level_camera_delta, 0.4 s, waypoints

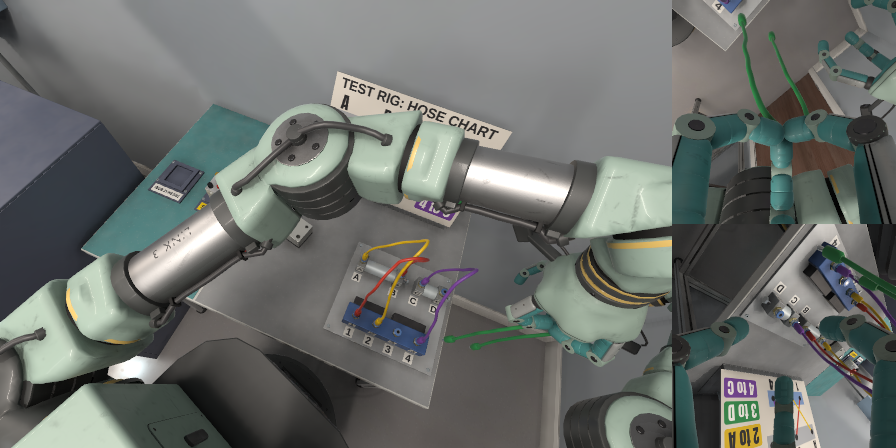R 430 556 144, -51 86 7, -85 -52 11, 65, tips 0 -40 146, 35 20 147, -35 20 146. L 315 386 68, 28 95 -11, 56 -6 83, 1, tips 0 8 134, 8 -4 129, -6 -6 134. Base. Camera 765, 8 88 47, 100 -9 0

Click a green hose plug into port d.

R499501500500500500501t500500500i500500500m500500500 L512499542496490499499t500492494i498501499m510508493 B500500500
